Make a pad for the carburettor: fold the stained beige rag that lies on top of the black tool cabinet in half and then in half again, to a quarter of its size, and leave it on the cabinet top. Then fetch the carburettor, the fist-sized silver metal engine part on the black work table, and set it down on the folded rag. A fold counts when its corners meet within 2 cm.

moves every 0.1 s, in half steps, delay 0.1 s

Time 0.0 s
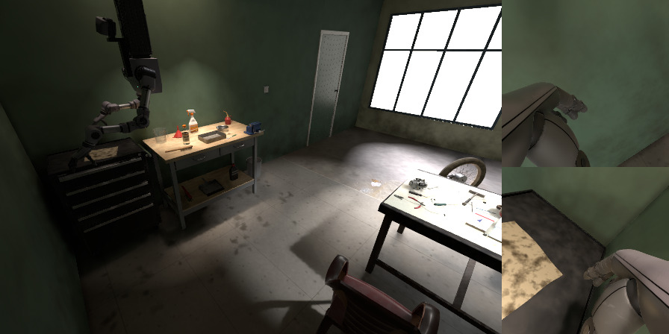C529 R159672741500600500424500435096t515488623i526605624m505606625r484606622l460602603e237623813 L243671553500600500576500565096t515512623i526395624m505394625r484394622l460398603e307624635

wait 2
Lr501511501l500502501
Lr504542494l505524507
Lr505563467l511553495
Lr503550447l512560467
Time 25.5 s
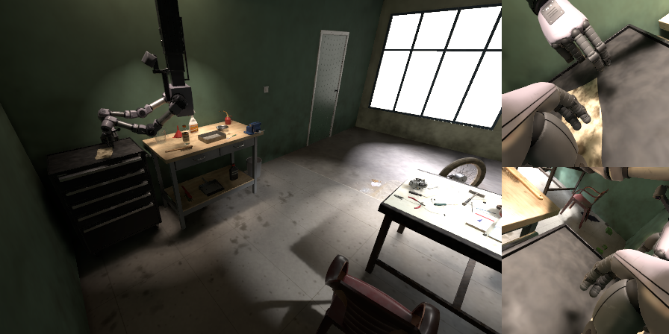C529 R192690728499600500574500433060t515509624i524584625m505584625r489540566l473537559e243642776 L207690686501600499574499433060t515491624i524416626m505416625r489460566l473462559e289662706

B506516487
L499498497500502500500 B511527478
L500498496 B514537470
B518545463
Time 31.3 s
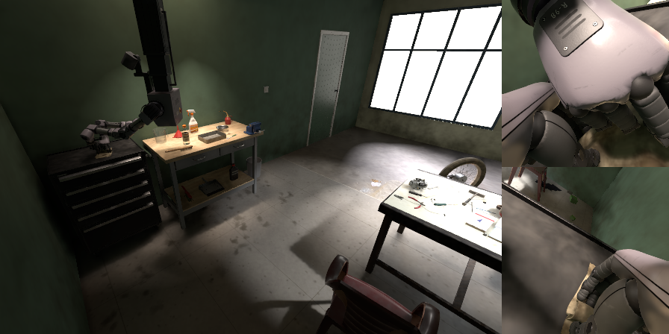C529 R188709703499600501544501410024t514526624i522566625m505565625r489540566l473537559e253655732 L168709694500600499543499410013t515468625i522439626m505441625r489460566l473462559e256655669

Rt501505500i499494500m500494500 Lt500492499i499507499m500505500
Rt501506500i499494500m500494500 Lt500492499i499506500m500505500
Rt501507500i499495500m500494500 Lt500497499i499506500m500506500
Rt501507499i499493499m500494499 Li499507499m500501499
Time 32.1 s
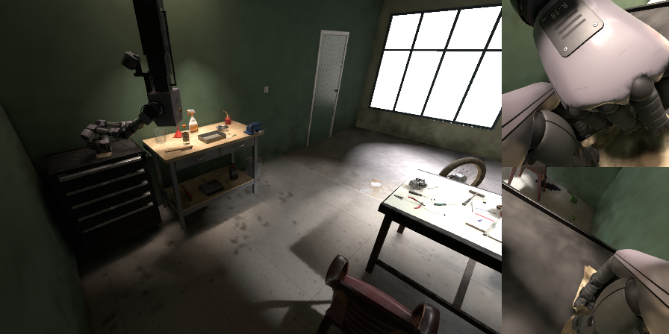C529 R188709703499600501544501410005t514533625i521554626m505552626r489540566l473537559e253655732 L168709694500600499543499410005t515466625i521447626m505445626r489460565l473462559e256655669

Ri499494499m500495500 Lr500500497l500500498
Rt501506499i500498499m500498499 Lr500500497l500500498
Rt501511498i500497499m500497498r500500498l500500498 Ll500500498
Ri500498499m500497498r500500497 Lr500499498l500499498
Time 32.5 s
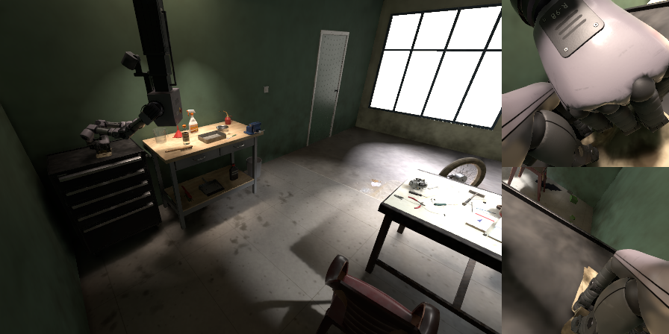C529 R188709703499600501544501410003t514532625i521549625m505549626r489540566l473537559e253655732 L168709694500600499543499410004t515465625i521446626m505445626r489460561l473462556e256655669

Rt502511498i500497499r500500497l500500497
Rm500495498r500500497 Lr500499499l500499499
Rt502511497r500500497l500500498 Lr500499499
Rl500501498
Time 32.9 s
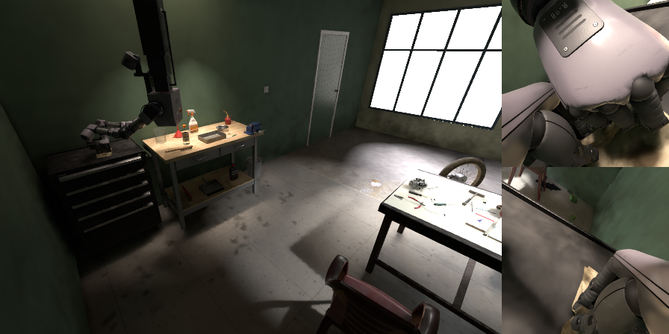C529 R188709703499600501543502410002t514533625i521550625m505550626r489540562l473537556e253655732 L168709694500600499543499410004t515465625i521447626m505445626r488459560l473461554e256655669

Rr500501498
R504500498 L504502498
R506486496498502498500r500501499l500501499 L504486498
R508464490494502498500r500501499 L504466496
R509444484488504495500 L504444492498500500500
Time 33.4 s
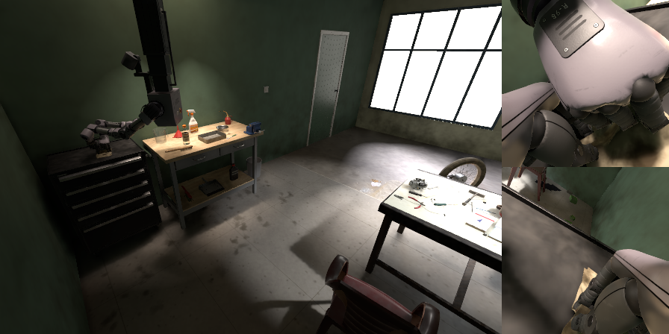C529 R188707702500600501543501410002t514533625i521550625m505550626r488541560l473539554e253656731 L169708693500600499543499410003t515464625i521447626m505446626r488458559l473461554e256655669

R511440477482508493500 L507438482494500498500
R513446475476510493500 L511444475492500496500
R515456473470512491500 L515452471492500496500
R515462473469512488500 L516460469492500496500
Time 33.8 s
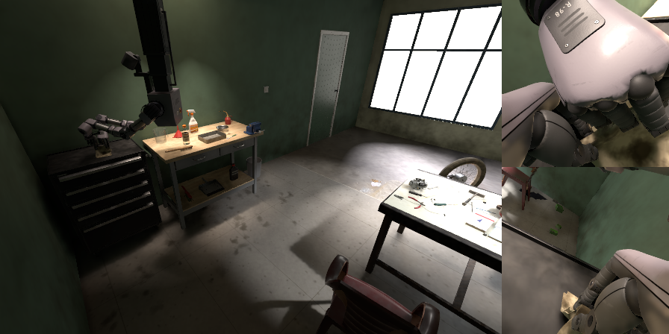C529 R191695697503599488538488408002t514533625i521550625m505550626r488542559l473539553e256659731 L171695690501600496543495410002t515464625i521447626m505446626r488458559l473461554e257655670

R515468471469512488500 L516466467492500496500
R515472471468514490500 L516470465492500496500
R515478473470514491500 L516476467492500494500
R515484473470512491500 L516480469492500494500
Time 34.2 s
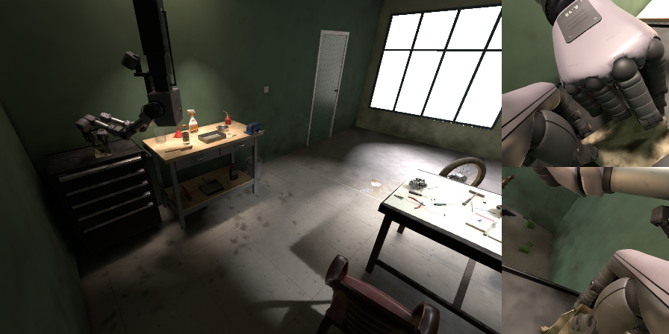C529 R194687690507593465528465411002t514533625i521550625m505550626r488542559l473539553e259664734 L174687682504599490543489411002t515464625i521447626m505446626r488458559l473461554e257656668

R515488471468512490500 L514484469492500496500
R515492473470512491500 L513488471494500498500
R513496479474510491500 L513494475494500496500
R509498482480508493500 L509496480494500496500
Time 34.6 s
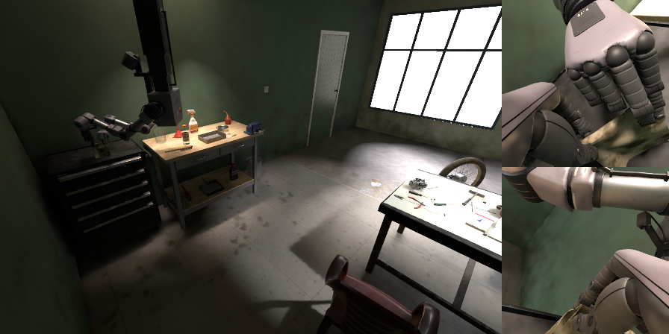C529 R198684683509583445517444419001t514533625i521550625m505550626r488542559l473539553e265670736 L178684676507599485543483411002t515464625i521447626m505446626r488458559l473461554e257657667

R507498488486506495500 L505498488
L502500494
hold
hold
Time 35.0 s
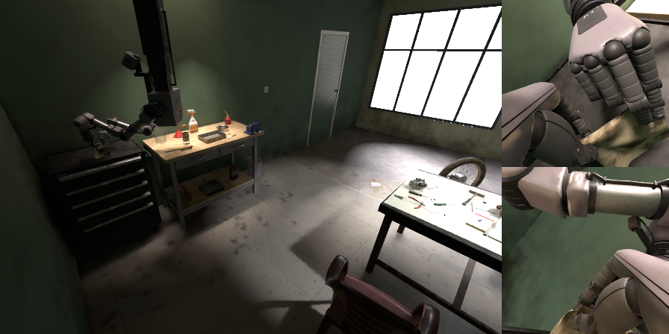C529 R200683680510576436511435424001t514533625i521550625m505550627r488542559l473539553e268673736 L179683672509598482543480412002t515464625i521447626m505446626r488458559l473461554e257657666

hold
R500502500
hold
hold
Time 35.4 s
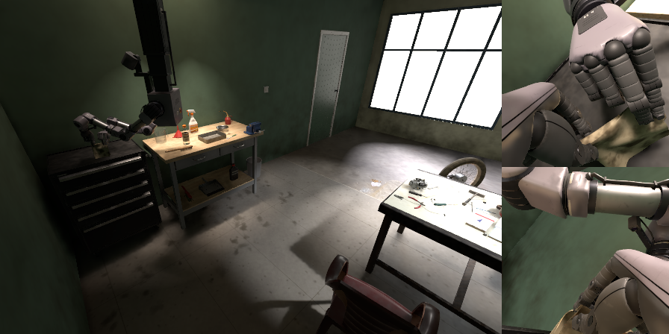C529 R199683680510576436511435424001t514533625i521550625m505550627r488542559l473539553e268673736 L179683672509598482543480412002t515464625i521447626m505446626r488458559l473461554e257657666

hold
hold
R496506508508498502500 L496506508502500502500
R491512516516494505500 L491512518504500502500
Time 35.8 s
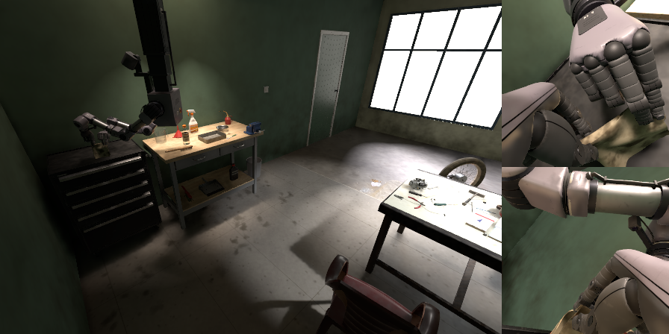C529 R199683680510576436511436424001t514533625i521550625m505550627r488542559l473539553e268673736 L179683672509598482543480412002t515464625i521447626m505446626r488458559l473461554e257657666

R489514521522490507500 L489516525506500502500
R485514525528488509500 L487516529506500504500
R485514527530488509500 L485516529506500504500
R485512529530488509500 L485516529508500502500
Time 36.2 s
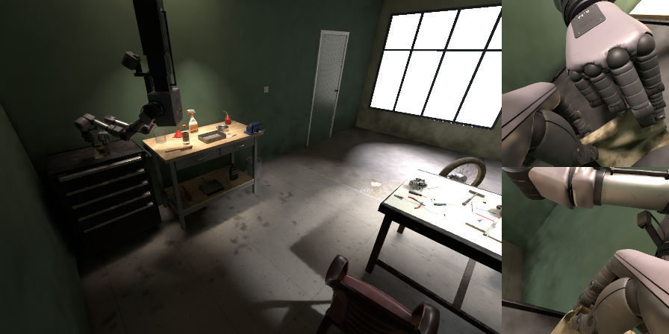C529 R197686685509586450520449416001t514533625i521550625m505550626r488542559l473539553e263669736 L177686678506599486543485411002t515464625i521447626m505446626r488458559l473461554e257657667

R485514529532488510500 L484518531508500504500
R485518527532488510500 L484522533508500504500
R485524527530486509500 L486526533508500504500
R485528529530486509500 L484530533510500504500
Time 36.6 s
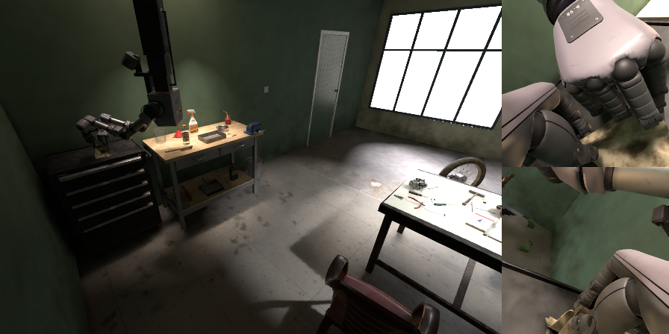C529 R193690692507595471530470409001t514533625i521550625m505550626r488542559l473539553e258663734 L173690685504600491543490410002t515464625i521447626m505446626r488458559l473461554e257656669

R484534533530488509500 L482536533510500504500
R482542535530488509500m500495498 L482544537510500506500
R482546537524490507500 L482546539510500506500
R480544539516494505500 L480546541512500507500
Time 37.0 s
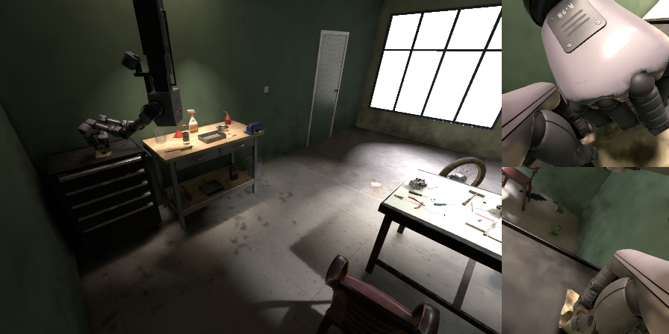C529 R189700701501600495542495409001t514533625i521549625m505549626r488542559l473539553e253656732 L169700694500600499543499410002t515464625i521447626m505446626r488458559l473461554e256654670

R480534539508498502500 L482534537512500507500
R482520535 L484520533512500507500
R487512529 L487512529512500507500
R487508525 L487506525510500504500
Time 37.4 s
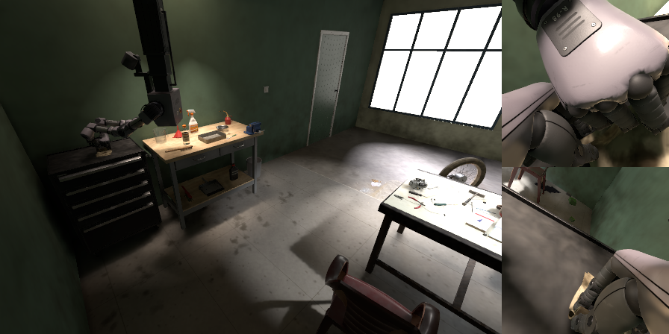C529 R185706709500600500543500410002t515532625i521549625m505549626r488542559l473539553e250653736 L165706701497600507543507410002t515464625i521447626m505446626r488458559l473461554e254651670

R493504516 L491504516
hold
hold
hold
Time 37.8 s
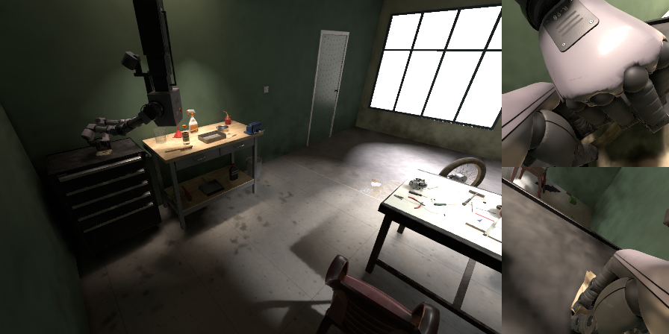C529 R184707712500600500543500410002t515532625i521549625m505549626r488542559l473539553e249652738 L163707705495599511543512410002t515464625i521447626m505446626r488458559l473461554e252647670

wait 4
Rm500496498
Rt501502499i501507501m500507500r500499502l500499501 Lt500500499i500495501m500495500r500501501l500500501
Rt500485500i503528503m500525501r500499505l500499504 Lt500518501i502479502m500484501r500501504l500501504
Rt500473499i503536501m500536501r500499507l500499505 Lt500530500i503470500m500472500r500501507l500501505
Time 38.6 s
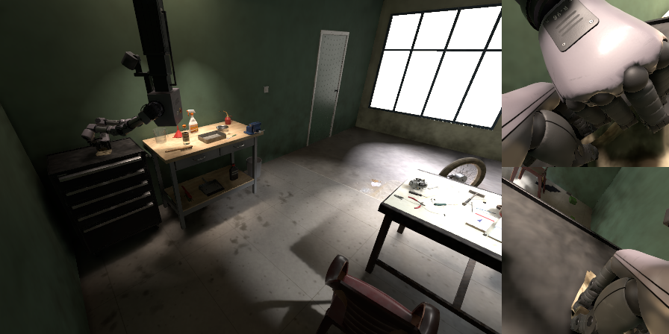C529 R184707712500600500543500410003t515532625i521550625m505550626r488541559l473539554e249652738 L163707705495599511543512410003t515464625i521446626m505445626r488459559l473461554e252647670

Rt500474499m500527499r500499505l500499505 Lt500529499i503471498m500471499l500501504
Ri502516497m500518498 L500498500i502484498
Ri501509498 Li501492499
Rt500498500
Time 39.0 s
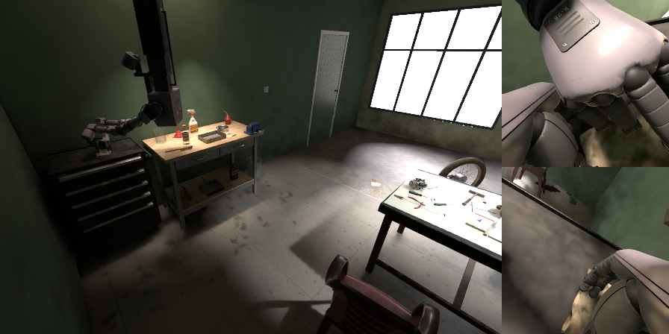C529 R184707712500600500543500410064t515506624i524585627m505585626r489540566l473537559e249652738 L163707705495599511543512410065t515493625i524413626m505413626r489460566l473462559e252648670

Ri500502499 Li500499500
hold
hold
R498498502 L500500502
R498498504 L498498504
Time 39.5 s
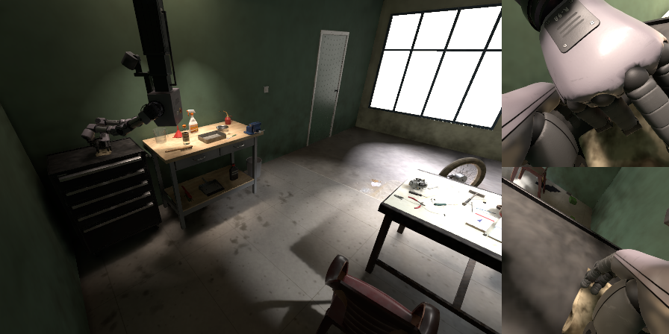C529 R184707712500600500543500410070t515504624i524589625m505589625r489540566l473537560e249652738 L163707705495599511543512410070t514496624i524411625m505411625r489460566l473462559e252648670

R496496508 L496496508
R496494510 L496494510
R495488512 L495488512
R496482510 L496482510
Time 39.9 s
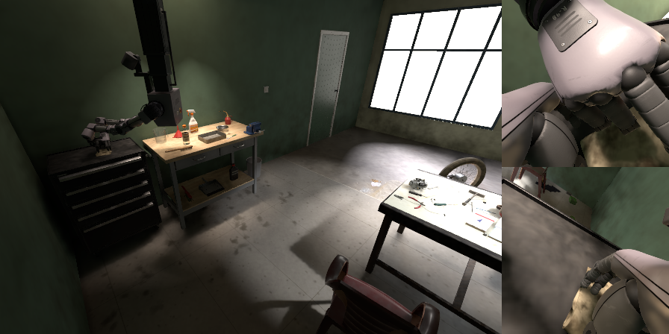C529 R183706714500600500543500410070t515504624i524589625m505589625r489540566l473537560e248651739 L163706706495599511543512410070t514496624i524411625m505411625r489460566l473462559e251645670

R496472508 L496472508
R498464508498502500500 L496462502
R501454524492512504500 L503452482
R504452544486522509500 L512450459
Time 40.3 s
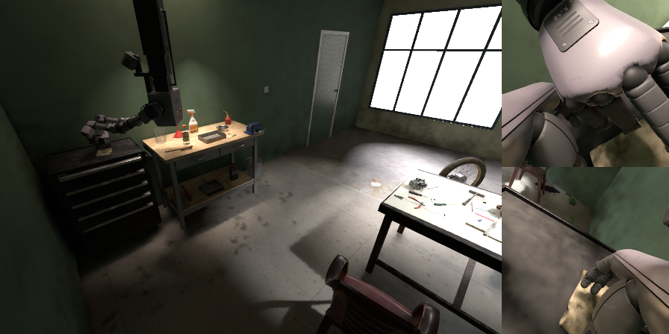C529 R182700716500600500542500409070t515504624i524589625m505589625r489540566l473537560e248651740 L162700708495599511543512411070t514496624i524411625m505411625r489460566l473462559e251644672

R511462563485526511500 L521460433500496500500
R512472571490526509500 L524472413500490498500
R507486554500524502500 L522486413500486496500
R500494534510526495500 L518494419498482494500
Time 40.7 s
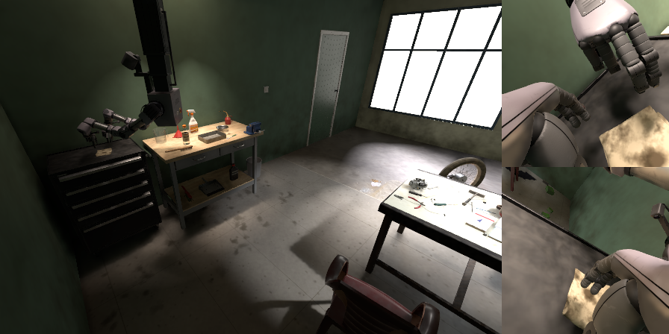C529 R183691727491599491526494404070t515504624i524589625m505589625r489540566l473537560e255664750 L166691695494599511546512412070t514496624i524411625m505411625r489460566l473462559e256655668

R495498518516526491500 L516500429498480494500
R495500516518526491500 L517502433498480494500
R497500514516526491500 L521500437498480494500
R497498514516526491500 L521498439498480494500
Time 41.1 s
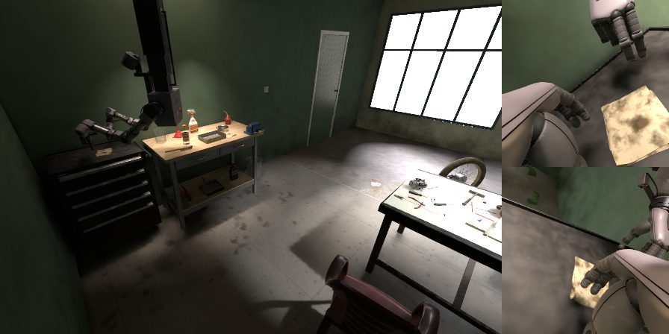C529 R183690734496600503507503400070t515504624i524589625m505589625r489540566l473537560e256665751 L170690678497600509559510420070t514496624i524411625m505411625r489460566l473462559e260663661

R497496512514528491500 L523500441498480496500
R497496512512528493500 L527498441498480496500
R499496514508532496500 L531496443498480496500
R499496516504534500500 L531496445498482496500
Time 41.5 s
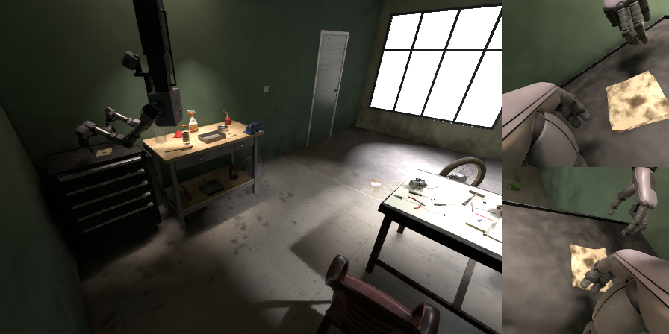C529 R183690737504599513486514402070t515504624i524589625m505589625r489540566l473537560e256665749 L175690665498600508571507430070t514496624i524411625m505411625r489460566l473462559e265670655

R499496516504536504500 L533496448498482496500
R499494514504536504500 L535494450498480496500
R499492514502536504500 L537492450496480498500
R499490516500536504500 L538492454496482498500
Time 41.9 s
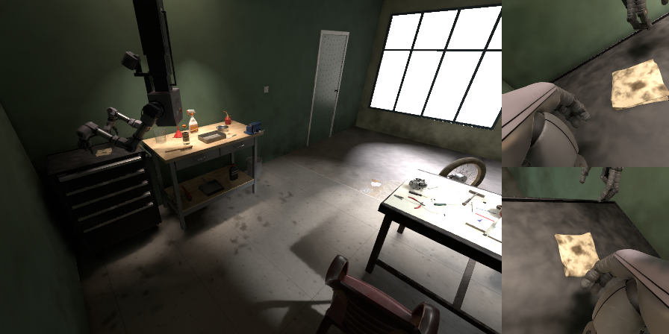C529 R183689740507599515460516410070t515504624i524589625m505589625r489540566l473537560e259668749 L182688653500600507581504441070t514496624i524411625m505411625r489460566l473462559e271675649

R501490518498536504500 L540490456498482498500
R503490516498536504500 L542490458498482498500
R503488516496534506500 L544488462496484498500
R503488514496534506500 L544488464496484498500
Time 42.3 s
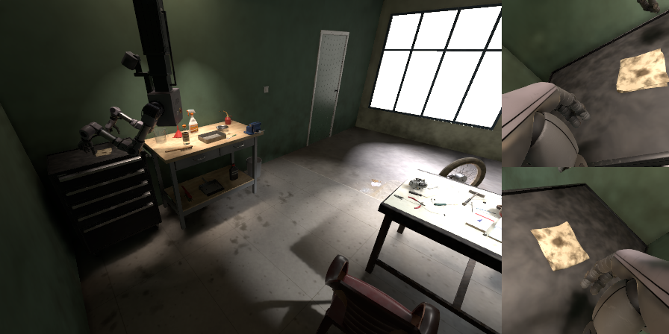C529 R183686744507599511436513424070t515504624i524589625m505589625r489540566l473537560e263672750 L191686643500600505588502453070t514496624i524411625m505411625r489460566l473462559e278680643

R503486516496534506500 L544486466498484498500
R503486516494534508500 L546486466498484500500
R503486518494536508500 L548486468496484500500
R505486516494534506500 L548486470496484498500
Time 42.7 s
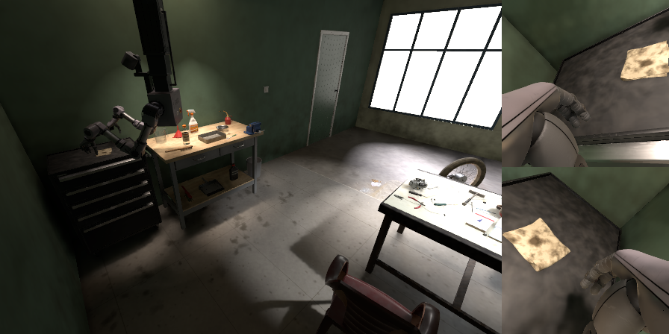C529 R184683747504600505418507443070t515504624i524589625m505589625r489540566l473537560e267676750 L201683636500600502593501464070t514496624i524411625m505411625r489460566l473462559e285684637

R503486514496530506500 L541486474498486498500
R503488512496526506500 L535488478498488500500
R504492506498516504500 L521494487
L506498496
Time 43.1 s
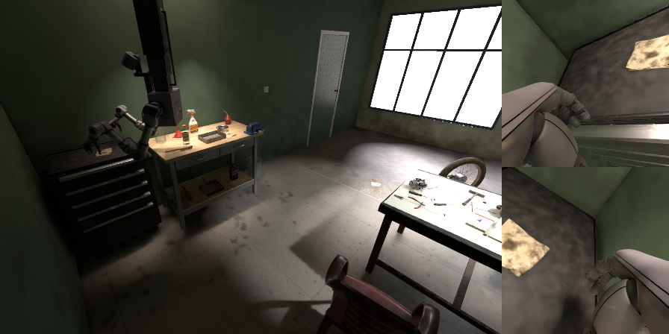C529 R184680750500600500407500464070t515504624i524589625m505589625r489540566l473537560e270678750 L210680630500600500597500475070t514496624i524411625m505411625r489460566l473462559e292686632

hold
hold
E502499
E517496
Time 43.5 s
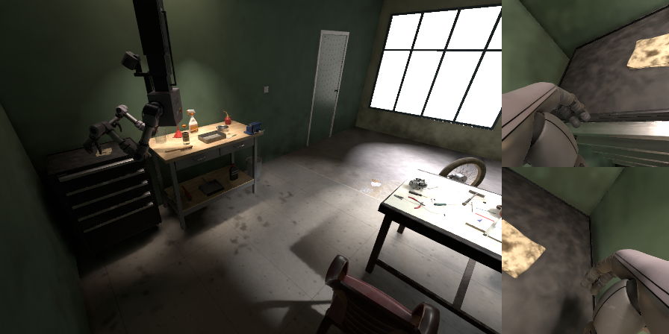C529 R185680750500600500406500466070t515504624i524589625m505589625r489540566l473537560e270678749 L211680629500600500597500475070t514496624i524411625m505411625r489460566l473462559e292686631

E545490
E579482
E609476
E629471
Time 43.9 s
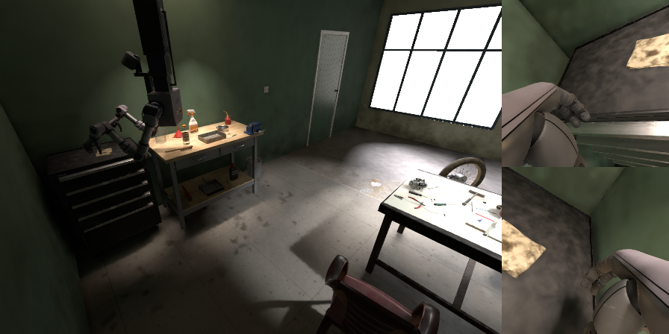C529 R185680750500600500406500466070t515504624i524589625m505589625r489540566l473537560e270678749 L211680629500600500597500475070t514496624i524411625m505411625r489460566l473462559e292686631

E635470
E625472
E602477
E566485
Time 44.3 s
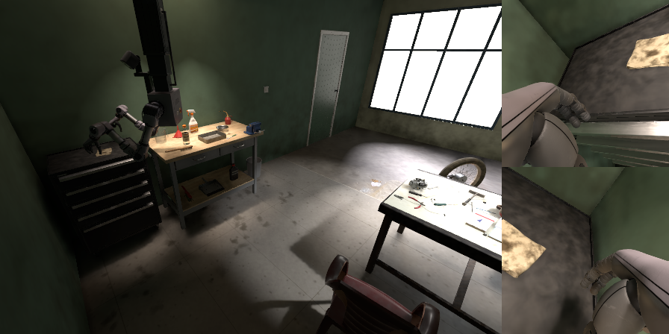C529 R185680750500600500406500465070t515504624i524589625m505589625r489540566l473537560e270678749 L211680629500600500597500475070t514496624i524411625m505411625r489460566l473462559e292686631

hold
hold
hold
hold
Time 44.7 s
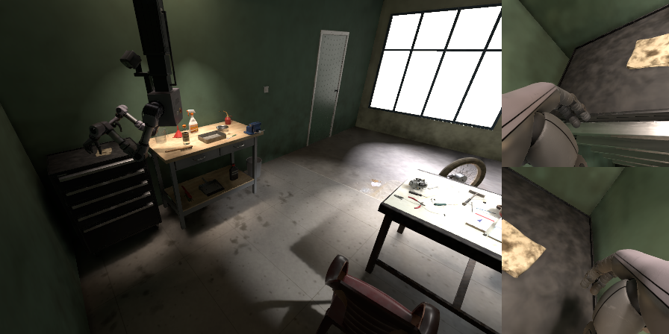C529 R185680750500600500406500465070t515504624i524589625m505589625r489540566l473537560e270678749 L211680629500600500597500475070t514496624i524411625m505411625r489460566l473462559e292686631

hold
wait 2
B496501505
B489504515
B478508529
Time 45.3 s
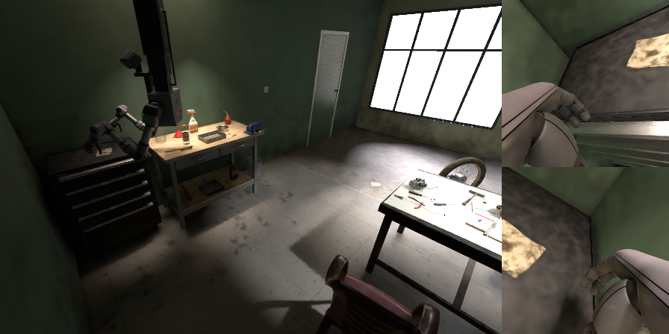C529 R185680750500600500406500465070t515504624i524589625m505589625r489540566l473537560e271678749 L212680629500600500597500476070t514496624i524411625m505411625r489460566l473462559e293686630

R503504498 B468511542
B459514553
B453516560
B447518568
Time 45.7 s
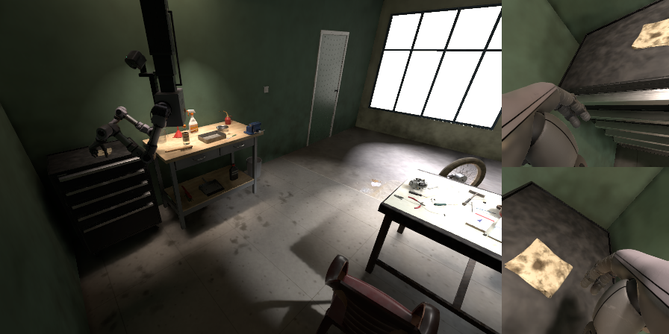C529 R193680728500600500411500454070t515504624i524589625m505589625r489540566l473537560e279678738 L235680611500600500599500487070t514496624i524411625m505411625r489460566l473462559e315686623

B445518572
B443518574
B444518572
B448517568
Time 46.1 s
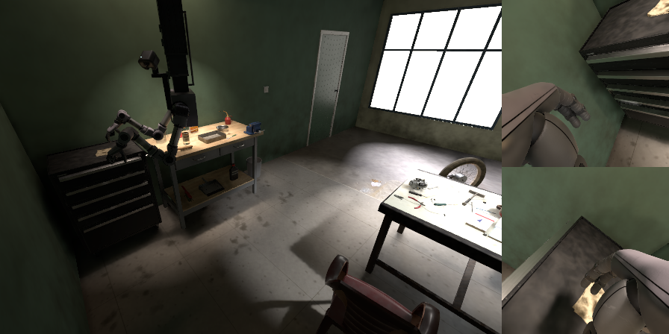C529 R216680692500600500423500436070t515504624i524589625m505589625r489540566l473537560e297678720 L282680586500600500600500509070t514496624i524411625m505411625r489460566l473462559e358686615

B452516563
B459514554
B468511542
B476508532
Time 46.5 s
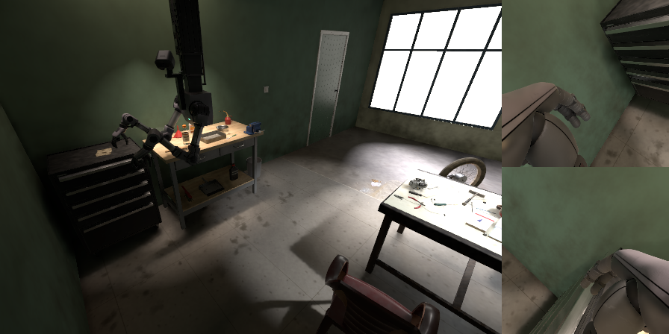C529 R243680664500600501437500423070t515504624i524589625m505589625r489540566l473537560e317678707 L328680574500600500596500528070t514496624i524411625m505411625r489460566l473462559e396686616

B487505518
B495503508
B496506510
B491515521
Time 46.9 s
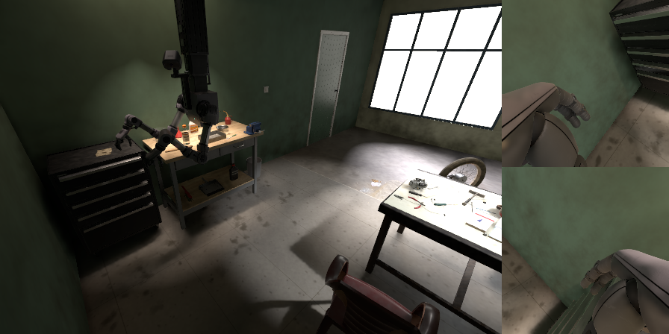C529 R253680656500600500442500418070t515504624i524589625m505589625r489540566l473537560e324678704 L343680571500600500594500534070t514496624i524411625m505411625r489460566l473462559e409686618

B483524536
B476532549
B471539559
B468543565
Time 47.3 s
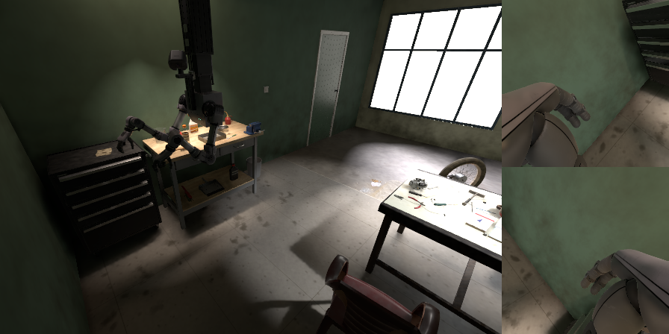C529 R268680638500600500451500413070t515504624i524589625m505589625r489540566l473537560e335678693 L367680563500600500590500544070t514496624i524411625m505411625r489460566l473462559e428686616

B466545570
B463548574
B464547572
B465545571
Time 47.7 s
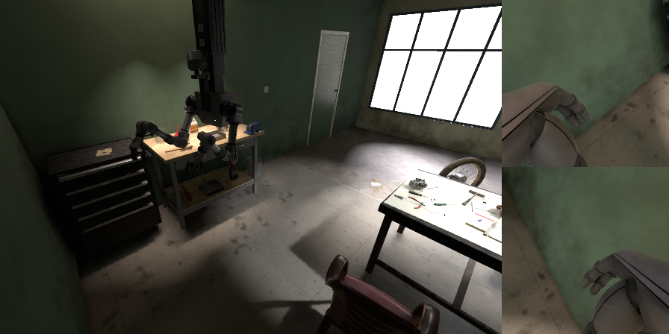C529 R309680606500600500470500405070t515504624i524589625m505589625r489540566l473537560e362678673 L422680553500600500579500562070t514496624i524411625m505411625r489460566l473462559e470686618

B469541565
B472537558
B477532549
B482525538
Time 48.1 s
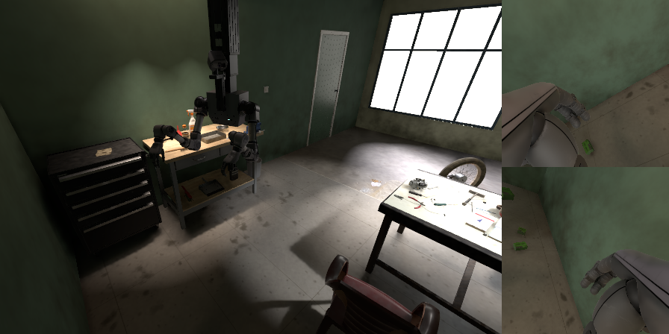C529 R353680584500600500490500401070t515504624i524589625m505589625r489540566l473537560e392678661 L474680554500600500565500576070t514496624i524411625m505411625r489460566l473462559e508686628

B489517525
B495508512
B499505508
B501512515
